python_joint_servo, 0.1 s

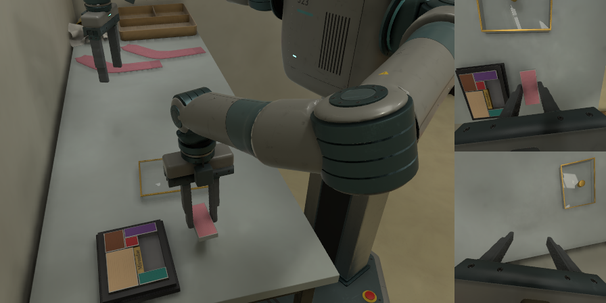R joints 77 80 -67 122 -86 100 -92, 446 -456 1014, -1 0 -100, 71 70 0, 90. L joints 92 21 -109 115 -96 73 -14, 492 43 866, 0 1 -100, -95 31 1, 41. Torso joints 713. Base. Camera 820 553 1465, -50 -64 -58, -79 61 0
right.servo_j([1.340, 1.391, -1.168, 2.136, -1.507, 1.741, -1.610])
right.gripper.move(0.090)
left.servo_j([1.607, 0.366, -1.910, 2.004, -1.680, 1.269, -0.240])
left.gripper.move(0.041)
torso.move(0.713)
base.move(0.000, 0.000, 0.000)

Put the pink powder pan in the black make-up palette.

right.servo_j([1.336, 1.392, -1.171, 2.137, -1.511, 1.735, -1.611])
left.servo_j([1.615, 0.360, -1.898, 1.923, -1.646, 1.269, -0.328])
left.gripper.move(0.035)
torso.move(0.715)
